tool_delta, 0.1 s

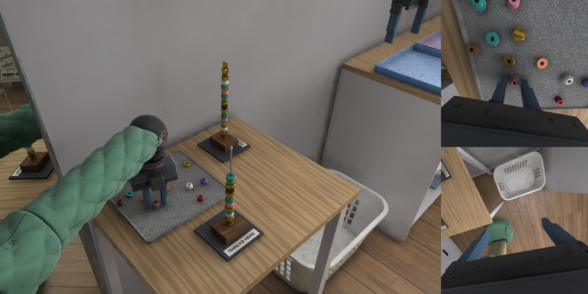R 481 349 972, 0 100 0, 80 0 60, 110. L -158 690 689, 0 100 -1, 91 0 42, 29. Base. Camera 712, 1 60 80, 100 -1 0

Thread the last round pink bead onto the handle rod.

L500500500500501500497 B500500500
